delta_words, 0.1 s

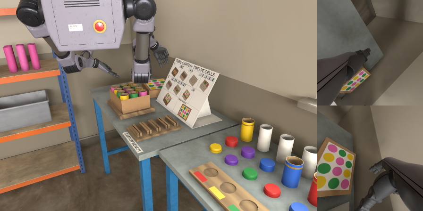R 18 381 1545, 39 91 -11, 27 0 96, 96, tips 15 -12 123, 26 103 125, 5 107 126, -11 40 66, -27 37 60. L -319 389 1678, 88 -25 40, -14 -95 -28, 30, tips 55 -104 74, 30 -143 97, 5 -154 102, -20 -144 98, -44 -122 85. Base. Camera 1374, -2 40 92, 100 4 0

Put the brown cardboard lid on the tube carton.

R down 18t500500500i500502499m500500500r500500500l500501499 L down 18i500500500m500500500r500500500l500500500 B500500500
